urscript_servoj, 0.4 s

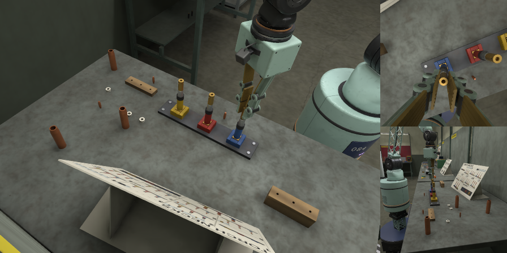R joints 85 15 132 0 33 -9, 78 -506 165, 0 0 -100, -97 -25 0, 17. Torso joints 50. Base. Camera 545 -818 699, -62 20 -76, 23 97 6
servoj([1.4769, 0.2648, 2.3007, 0.0038, 0.5725, -0.1598])
rq_move(231)
set_torso([0.050])
set_base([0.000, 0.000, 0.0000])

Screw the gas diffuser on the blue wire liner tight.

servoj([1.4781, 0.2668, 2.3005, 0.0091, 0.5726, 0.5261])
rq_move(255)
